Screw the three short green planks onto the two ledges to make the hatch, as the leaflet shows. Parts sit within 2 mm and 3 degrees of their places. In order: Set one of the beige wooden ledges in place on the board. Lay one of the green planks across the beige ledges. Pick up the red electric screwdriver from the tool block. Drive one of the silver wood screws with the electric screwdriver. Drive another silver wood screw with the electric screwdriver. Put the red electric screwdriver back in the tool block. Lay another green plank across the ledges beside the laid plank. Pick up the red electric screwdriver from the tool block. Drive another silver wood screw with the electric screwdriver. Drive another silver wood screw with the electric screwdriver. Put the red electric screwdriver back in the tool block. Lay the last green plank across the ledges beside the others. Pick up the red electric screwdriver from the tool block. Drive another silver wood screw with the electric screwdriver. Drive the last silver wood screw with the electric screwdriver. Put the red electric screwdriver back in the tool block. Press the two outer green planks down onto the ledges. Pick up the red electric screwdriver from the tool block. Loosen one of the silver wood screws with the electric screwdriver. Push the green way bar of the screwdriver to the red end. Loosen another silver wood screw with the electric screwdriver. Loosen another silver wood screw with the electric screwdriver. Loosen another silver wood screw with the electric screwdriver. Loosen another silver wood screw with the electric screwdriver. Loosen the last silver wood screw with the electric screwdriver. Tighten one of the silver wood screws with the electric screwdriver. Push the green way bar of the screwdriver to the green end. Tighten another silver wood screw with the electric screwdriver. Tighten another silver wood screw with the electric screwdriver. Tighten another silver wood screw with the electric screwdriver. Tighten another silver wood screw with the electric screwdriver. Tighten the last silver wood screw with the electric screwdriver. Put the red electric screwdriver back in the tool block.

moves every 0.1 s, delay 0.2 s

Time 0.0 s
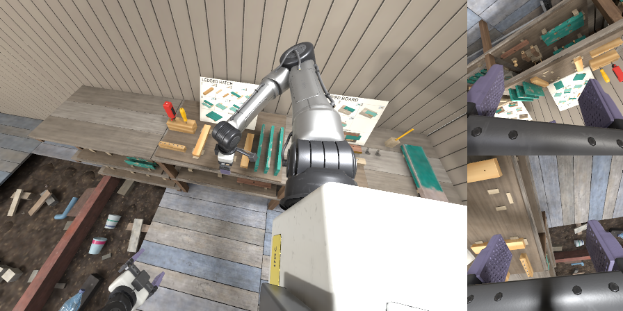C560 R494646329500600500481500402094e552572379 L429661238506581558435459564094e476649152 E421560

hold
B500499498
B500497492
B500495484
B500492476
B500490469
B501487462
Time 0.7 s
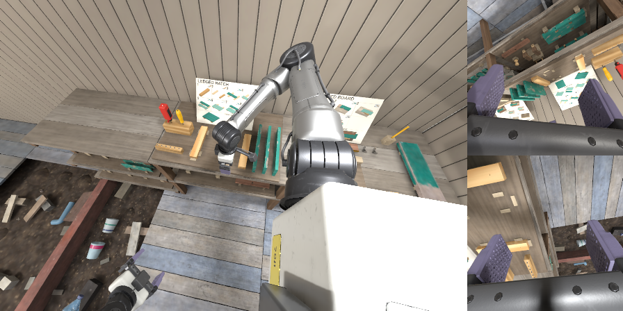C560 R494646329500600500481500402094e550572379 L429661238506581558435459564094e477649151 E421560

B501484455
B502481448
B503479443
B504477437
B506475432
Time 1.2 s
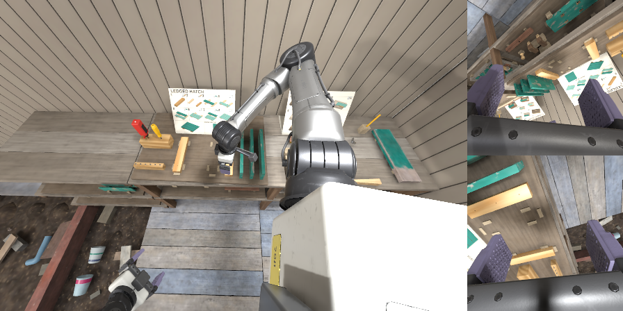C560 R494646329500600500481500402094e552572379 L429661238506581558435459564094e476649152 E421560

B507473428
B509471425
B512470422
B515470419
B517471418
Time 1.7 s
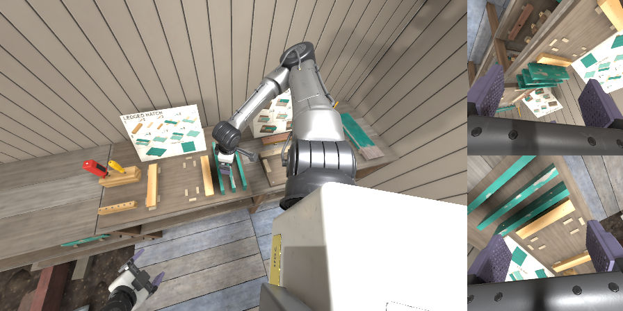C560 R494646329500600500481500402094e552571379 L429661238507581558435459564094e476649152 E421560

B518471418
B519472418
B521474418
B523477419
B523479423
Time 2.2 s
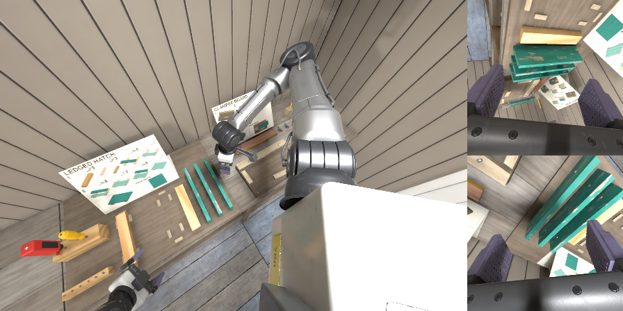C560 R494646329500600500481500402094e552571379 L429661238507581558435459564094e476649152 E421560

B523481426
B522483429
B521486434
B520489439
B518491444
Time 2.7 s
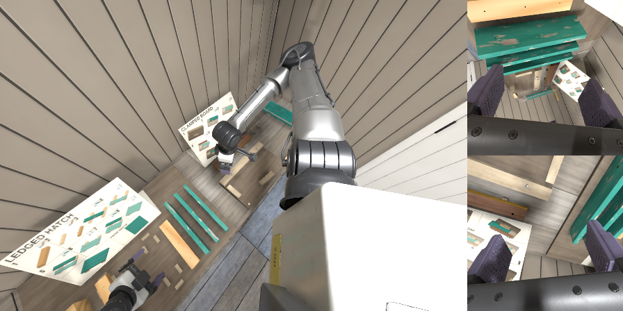C560 R494646329500600500481500402094e552571379 L429661238507581558435459564094e476649152 E421560

B516492450
B514494457
B512496464
B510497472
B507498479
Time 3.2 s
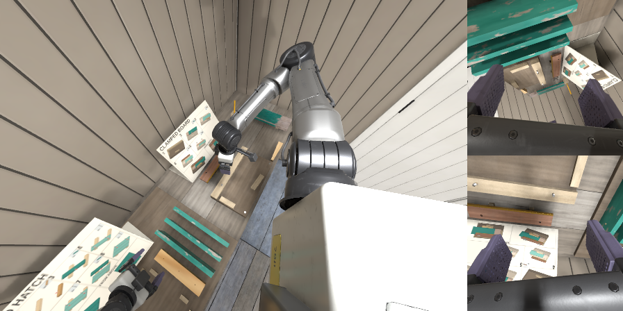C560 R494646329500600500481500402094e550571379 L429661238507581558435459564094e478649151 E421560

B504499486
hold
hold
hold
hold
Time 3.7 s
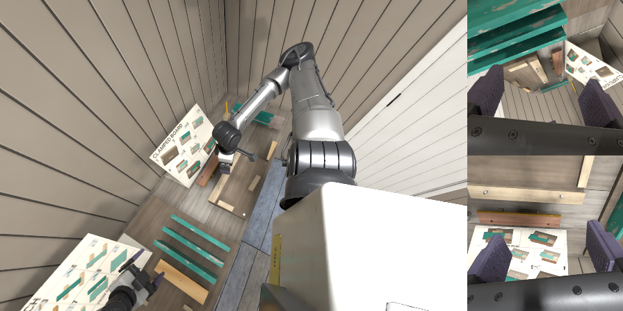C560 R494646329500600500481500402094e552572379 L429661238506581558435459564094e476649152 E421560

E501500
E510501
E529502
E555504
E583506
E609507
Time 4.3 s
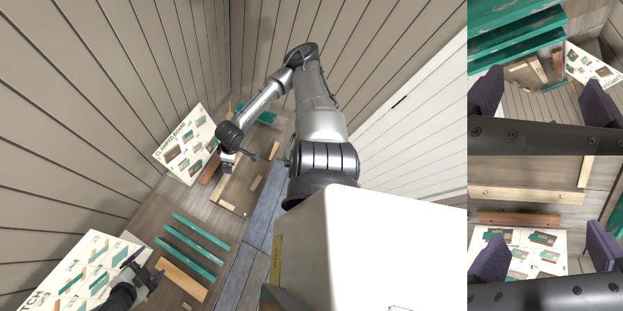C560 R500646329500600500475500403094e562572376 L430660243510581558440459568094e471649154 E425560

E631509
E650510
E663511
E671512
E672512
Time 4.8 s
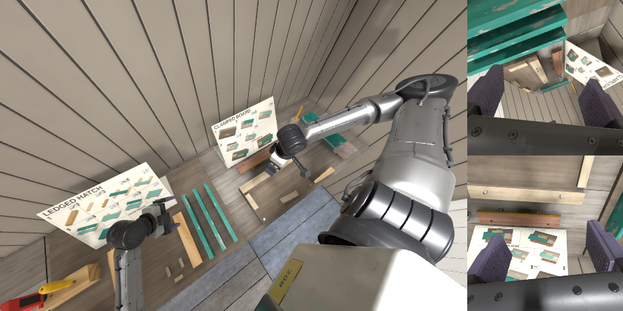C562 R558645311500600500421500439094e635571310 L449660285543581539494459591094e428649189 E463562

E668511
E658511
E642510
E622508
E597506
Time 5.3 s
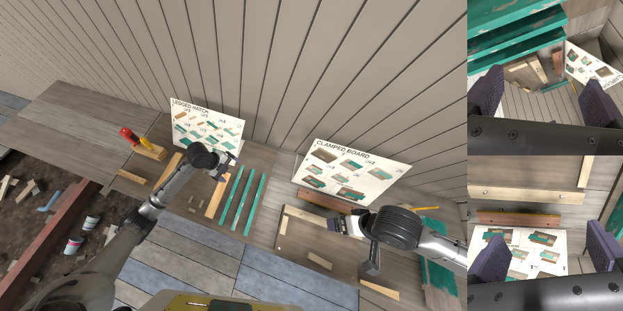C566 R595644244500600500401500517094e646570187 L503659307558581495563459566094e418648259 E511566

E569505
E540503
hold
hold
hold
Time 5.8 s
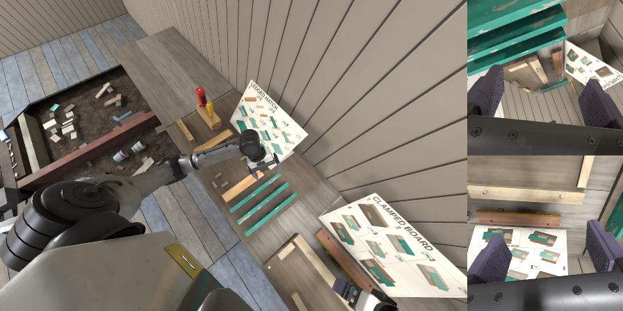C568 R586644197500600500423500564094e602570121 L538658297548581466588459526094e440647298 E540568

hold
hold
hold
R497499512500496499472e494542499 L492494509502498501500
R494498525500492498500e491576507 L483487519504496503500
R490497538500488497500e493589527 L474482528506495505500
